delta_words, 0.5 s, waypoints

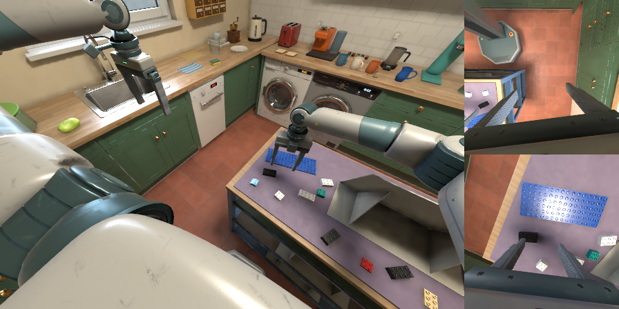R 232 576 407, -4 100 -9, 95 1 -32, 86. L -289 326 496, 0 100 0, -86 0 51, 128. Base. Camera 1530, 0 78 63, 100 0 0

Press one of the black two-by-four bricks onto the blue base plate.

R left 51 down 22 near 1 tipaway 5 ccw 4 tipright 2 L right 0 B500500500
